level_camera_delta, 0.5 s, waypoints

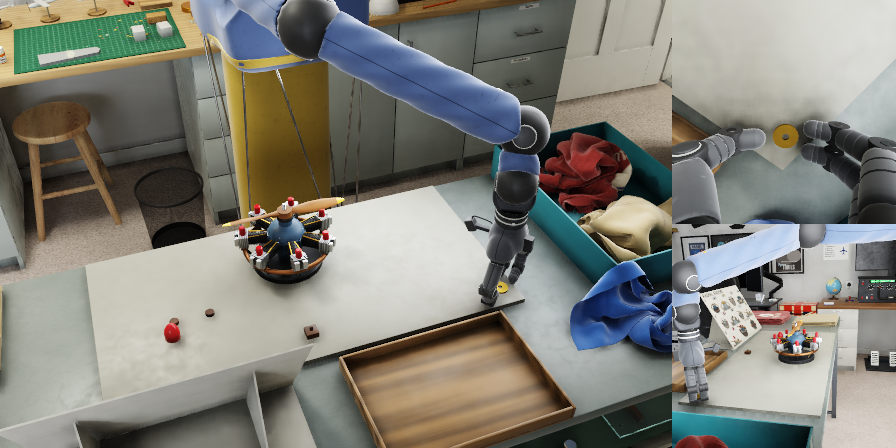R 318 999 1050, 2 100 3, 54 -3 84, 42, tips 0 -33 158, 15 31 160, -15 32 160. Base. Camera 1014, -1 62 78, 100 1 0

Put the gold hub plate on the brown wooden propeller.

R500501501500500500486t500507501i500492500m500492500 B500500500
